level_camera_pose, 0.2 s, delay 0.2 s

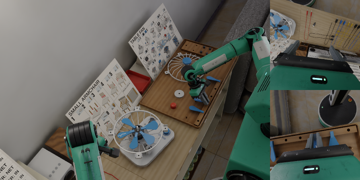R 263 1277 954, 46 84 -28, -52 0 -85, 11. L -223 893 421, 0 100 0, -48 0 -88, 110. Base. Camera 1322, -8 76 64, 99 10 0
R566819489546584472448500415011 L444723355500600500452500412110 B500500500

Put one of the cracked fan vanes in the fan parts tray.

R566821489546584472448500415008
